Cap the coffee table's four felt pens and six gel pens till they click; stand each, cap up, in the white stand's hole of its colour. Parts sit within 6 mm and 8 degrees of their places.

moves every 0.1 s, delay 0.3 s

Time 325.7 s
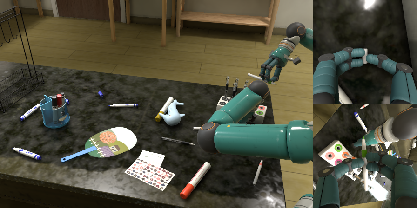C535 R613655522449570450440429463003t500490629i512510630m488509630e710645541 L586702501483597518572500569003t500511629i512492631m488490630e547653435

Lm500496500
Lm500499500
Li500498500
Lt500503500i500495500m500497500
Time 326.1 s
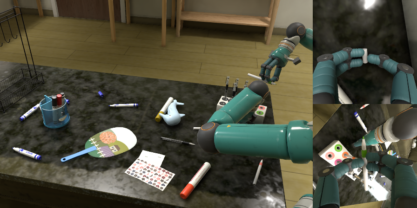C535 R613655522449570450440429463003t500490629i512510630m488509630e710645541 L586702501483597518572500569009t500515629i512489631m488487630e547653435

hold
hold
hold
hold
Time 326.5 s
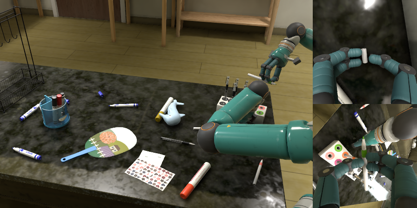C535 R613655522449570450440429463003t500490629i512510630m488509630e710645541 L586702501483597518572500569016t500517629i512485631m488485630e547653435

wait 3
L500500500495495495500
Ri500486491m500488493 L499500500491490489500
L498500501489489487500
L498502500490491489500
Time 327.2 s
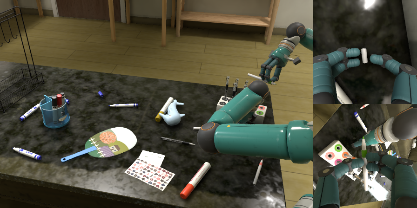C535 R613655522449570450440429463003t500490629i512510630m488509630e710645541 L586702501485598514570500571018t500518629i512483631m488483631e548653435

L499504500494494494500
L500505500t500495501i500504500m500504500
L500504500i500505500m500505500
Lt500495500
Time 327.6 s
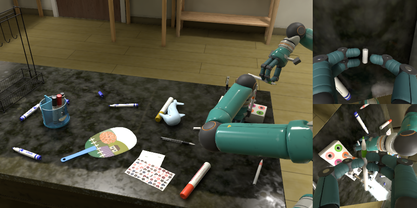C535 R613655522449570450440429463003t500490629i512510630m488509630e710645541 L586703501499600500560500580018t500518629i512483631m488483631e549654437

L500504500t500496500i500505500m500505500
Li500505500m500505500
Lt500502500i500500501m500500501
Lt500496497i500504498m500504498
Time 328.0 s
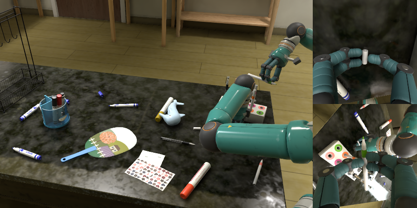C535 R613655522449570450440429463003t500490629i512510630m488509630e710645541 L586704501500600500560500580009t500513629i512488630m488488630e549654437

Lt500490493i500508495m500508495
Lt500485490i500512493m500512493
L500502500i500511494m500511494
L500500499t500487492i500512494m500512494
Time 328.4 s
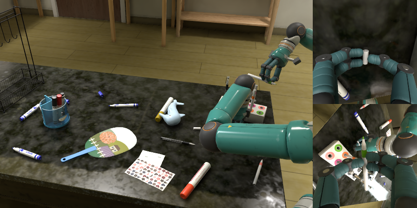C535 R613655522449570450440429463003t500490629i512510630m488509630e710645541 L586704501500600500560500580006t500512628i512490629m488490629e549654437

L500496499
L500487500
R499499500 L501477501501501499500t500486491e493484502
R497494498 L506468496504502495500e487479497
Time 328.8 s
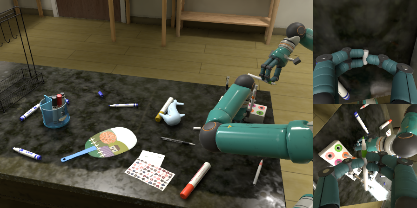C535 R613655522449570450440429463003t500490629i512510630m488509630e710645541 L586703501500600500560500580004t500511628i512491629m488491629e549654437

R493489494501500500500 L512462491507504492500e484484488
R484483487502500501500 L520459486512506486500
R476481481503500502500 L526458483516508482500
R470489475504500503500 L528460479519509480500
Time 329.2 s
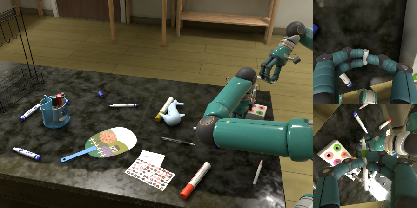C535 R611652520449570450440430463003t500490629i512510630m488509630e708644542 L588691499506600506562492578004t500511628i512491629m488491629e545647435

R470502473504500503500 L528463478519508480500
R474517475503500503500 L528464479520508481500
R481527479503500503500 L526465483519508482500
R491526482 L518472490515506486500
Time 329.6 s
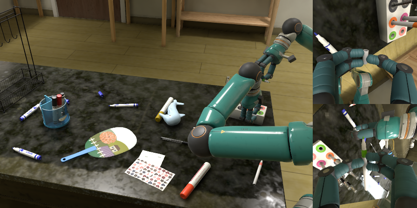C535 R600648511447571454442430459003t500490629i512510630m488509630e696644542 L601673492534590528563456563004t500511628i512491629m488491629e538649421

R498518485501500501500 L508481498510503491500
R502510489 L501490504506502495500
R503504493e504500501 L498497505
L498501504
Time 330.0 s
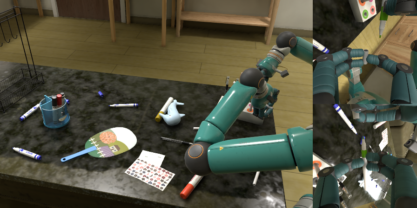C535 R595658503445571456444429456003t500490629i512510630m488509630e693650540 L609660487553573543557431546004t500511628i512491629m488491629e536653410

hold
R501499500
hold
L500500500
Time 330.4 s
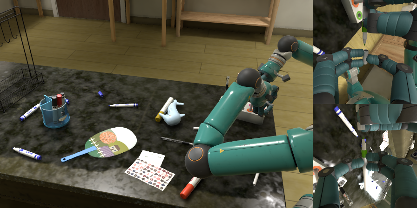C535 R595659501445571456444429456003t500490629i512510630m488509630e694650540 L608660489555571544556429543004t500511628i512491629m488491629e536654410

R499499500502498501500
R500499500504497503500
R501498498504496503500
R503499497503496503500
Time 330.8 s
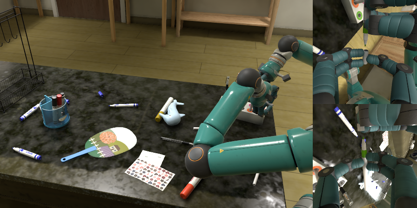C535 R595659501445571456445429455003t500490629i512510630m488509630e694649540 L608660489555571544556429543004t500511628i512491629m488491629e536654410

R503499496502497502500
R504500497
R504500496
R504501496
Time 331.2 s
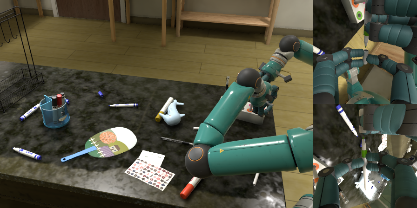C535 R596658500444571457450430449003t500490629i512510630m488509630e695650540 L608660489555571544556429543004t500511628i512491629m488491629e536654410

R503501495
R503501495
R503501495
R504501496
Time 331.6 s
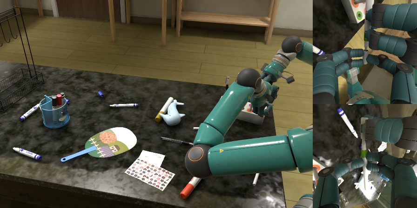C535 R598659498444571457451430449003t500490629i512510630m488509630e696650540 L608660489555571544556429543004t500511628i512491629m488491629e536654410

R504500496
R504500496
R504500496
R504500496
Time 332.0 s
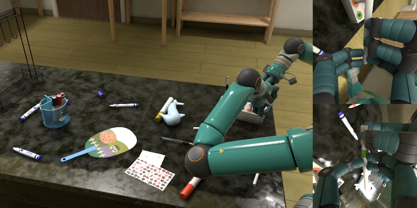C535 R599659496444571457451430449003t500490629i512510630m488510630e697650540 L608660489555571544556429544004t500511628i512491629m488491629e536654410

R504501495
R504501494
R502500497
R500500500
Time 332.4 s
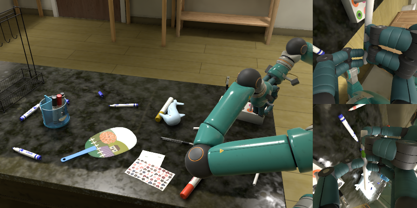C535 R601659495444571457451430449003t500490629i512510630m488509630e698650540 L609660488555571544556429543004t500511628i512491629m488491630e536654410

R498500502
R497500503
R497500503
hold
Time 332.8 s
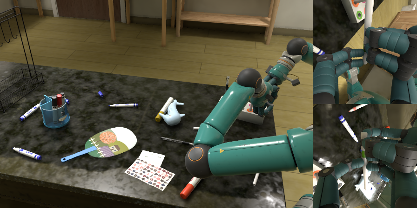C535 R601659495444571457450430449003t500490629i512510630m488509630e698650540 L608660489555571544556429543004t500511628i512491629m488491630e536654410

R498499502
hold
hold
L500500500500500500500
hold
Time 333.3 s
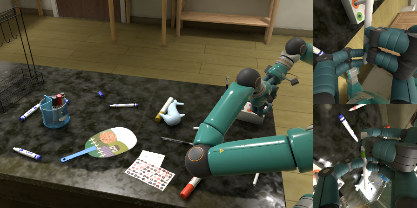C535 R600659495444571457450430449003t500490629i512510630m488509630e697650540 L608660489555571545556429544004t500511628i512491629m488490630e536654410

hold
hold
L500500500
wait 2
Lm500512492
hold
Lt500493496i500506497m500507496
Lt500500501i500501500m500501500
Lt500502500i500499500m500499500
Lt500503500i500497500m500497500
Lt500504499i500496500m500496500
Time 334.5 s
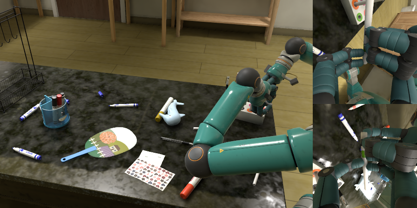C535 R600659496444571457450430449003t500490629i512510630m488509630e697650540 L608660489555571545556429544004t500511629i512491630m488491630e536654410

Lt500507501i500492500m500492500
Lt500506500
hold
Lt500501500
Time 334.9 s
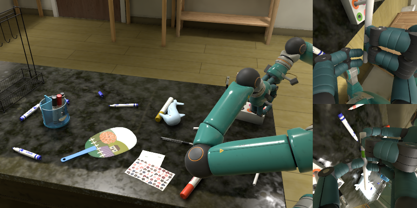C535 R600659496444571457451430449003t500490629i512510630m488509630e697650540 L608660489555571544556429544011t500515629i512487630m488487630e536654410

Li500499501
L501500499
L502500497
L500498496
L495494495500501500500
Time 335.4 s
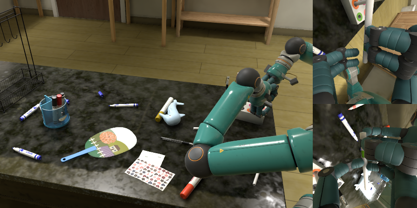C535 R600659496444571457451430449003t500490629i512510630m488509630e697650540 L608660489555571545556429544022t500520629i512481631m488481630e536654410

R501498501498504500500 L488493495501504503500t500498500i500501500m500501500
R503495503494509500500 L480495497503509508500t500495498i500504498m500503499
R506489507486517500500 L472501502506517515500t500498500i500502500m500501500
R508483511478526501500 L466509508510526523500t500496498i500504498m500503499
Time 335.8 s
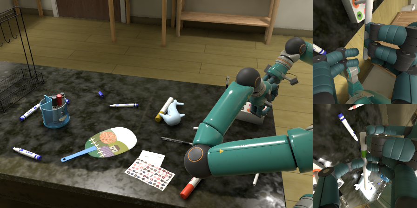C535 R600658496443570457450429451003t500490629i512510630m488509630e697650540 L606658487555571544558430542021t500520629i512481631m488481630e535652408

R510481513472530501500 L464517512511534527500t500501500i500501500m500501500
R512484516469530501500 L462521515510538528500t500502501i500499501m500500501
R515489519466530502500 L460522516509540527500
R517495522462529503500 L460522515507541526500t500501501i500499501
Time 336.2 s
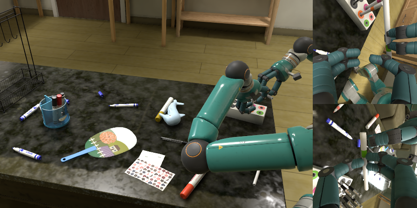C535 R603652500428558460440420492003t500490629i512510630m488510630e709653539 L592661490546581535585448508015t500516628i512485629m488484630e533646410

R517500524459526504500 L460522514506543525500
R515506524457524506500 L459522515504544524500
R513513522457521507500e530541455 L459522516501545522500
R512520519457518508500 L461522516499546519500
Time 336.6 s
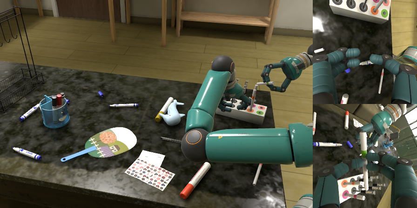C535 R609648509411534469454433558003t500490629i512510630m488510630e728661530 L574671496530593522585485449018t500518629i512483631m488483631e534642417

R508526515461515508500 L462521515498545517500
R502528510468510507500 L464520514497542515500
R497527505478506505500 L470517511496535512500
R494524502489503503500 L480512508497525508500
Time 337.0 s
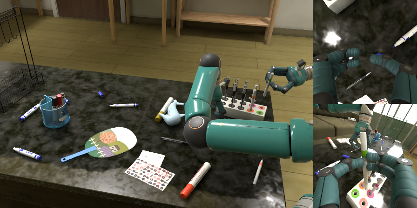C535 R614655518402508482481479596003t500490629i512510630m488510630e738678509 L557681503512599507536502407018t500518629i512483631m488483631e536638426

R494518500 L489506505498514505500
R496511500
R498506499 L499501501500501501500
hold
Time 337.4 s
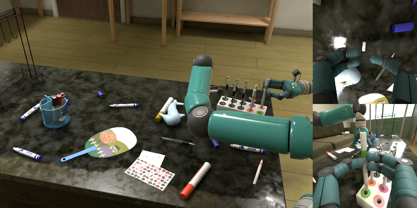C535 R612665520401499487487499599003t500490629i512510630m488510630e736686499 L547686506501600500498500400018t500518629i512483631m488483631e539636432

R500501500
hold
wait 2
R501501499
R502502498
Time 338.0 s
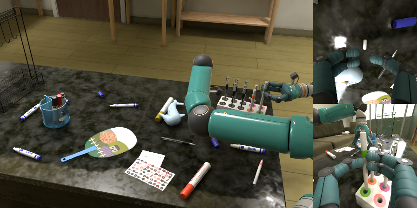C535 R612667519401500487487499599003t500490629i512510630m488510630e736687498 L547686506500600500497500400018t500518629i512483631m488483631e539636433

R501504499
R500505500
R500506500
R500506499
R499506499
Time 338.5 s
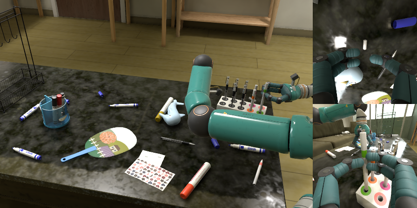C535 R612668519401499487487499599003t500490629i512510630m488510630e736687497 L547686506500600500497500400018t500518629i512483631m488483631e539636433

R500507500
R500505500
R500505500
R500506500
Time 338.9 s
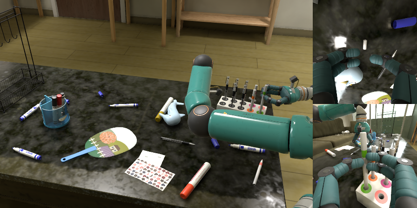C535 R612671519401500487487499599003t500490629i512510630m488509630e736688496 L547686506500600500497500400018t500518629i512483631m488483631e539636433

R500506500
R500506500
R500506500
R500506500
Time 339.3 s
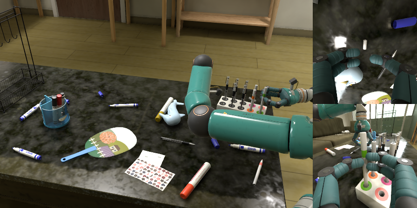C535 R612673519401500487487499599003t500490629i512510630m488509630e736689494 L547686506500600500497500400018t500518629i512483631m488483631e539636433

R500506500
R500506500
R500506500
R500505500
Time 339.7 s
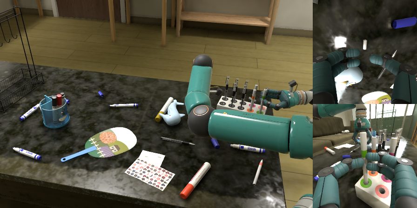C535 R612676519401499487487499599003t500490629i512510630m488509630e735690492 L547686506500600500497500400018t500518629i512483631m488483631e539636433

R500504500
hold
hold
hold
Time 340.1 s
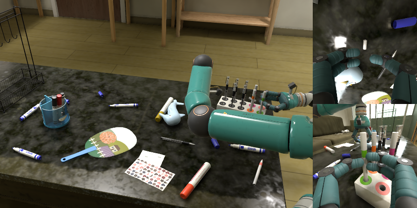C535 R612678519401499487487499599003t500490629i512510630m488509630e735691491 L547686506500600500497500400018t500518629i512483631m488483631e539636433

Rt500508495i500493496m500494497
Rt500501500i500499500m500499500
Rt500498500i500501500m500501500
Rt500497500i500503500m500503500
Rt500496499i500504499m500504499
Rt500492500i500508500m500508500
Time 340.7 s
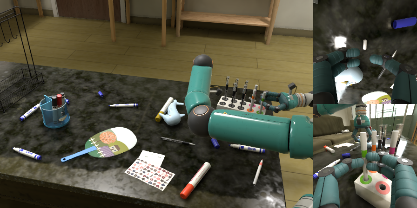C535 R612678519401500487487499599004t500489630i512510631m488510631e735691491 L547686506500600500497500400018t500518629i512483631m488483631e539636433

hold
hold
hold
Ri500501500
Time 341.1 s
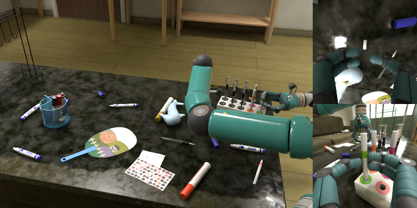C535 R612678519401500487487499599016t500483629i512515630m488515630e735691491 L547686506500600500497500400018t500518629i512483631m488483631e539636433

hold
hold
hold
R501500500
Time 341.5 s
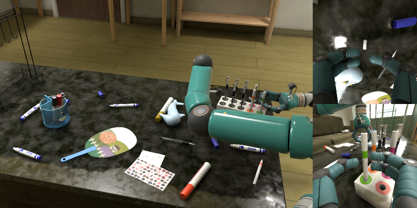C535 R612678519401500487487499599022t500480630i512519631m488519631e735691491 L547686506500600500497500400018t500518629i512483631m488483631e539636433

R504499500
R509498501
R515491502
R520479502
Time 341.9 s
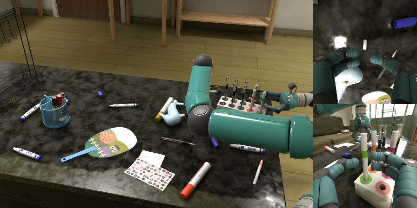C535 R613678519401499487487499599022t500480630i512519631m488519631e735690491 L547686506500600500497500400018t500518629i512483631m488483631e539636433

R520467502
R515457502
R508455500504499499500t500502499i500499499m500499499
R501458497512497497500t500505498i500497499m500497499
